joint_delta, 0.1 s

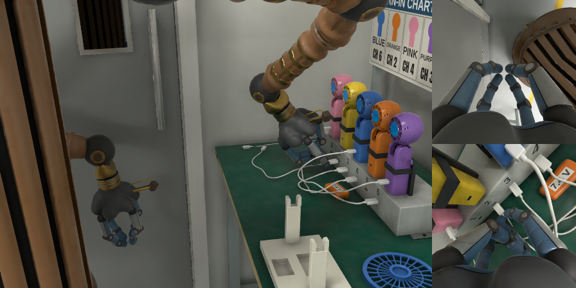R joints -1 84 -128 84 52 -74 -46, 726 40 842, 53 -29 -79, -69 39 -61, 0, tips 0 35 115, 12 1 180, -1 -7 140, -8 0 180. L joints -34 -54 11 127 5 -66 137, 205 281 670, 16 0 -99, 34 -94 6, 16, tips 0 18 179, 18 0 178, 0 -18 179, -17 0 178. Torso joints 423. Base. Camera -193 -755 1386, 52 76 -38, 81 -58 -4

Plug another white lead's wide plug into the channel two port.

Rt500499506i491498495m501494490r498499499 L500500500500500500500499t500500500i500500500m500500500r500500500 B500500500
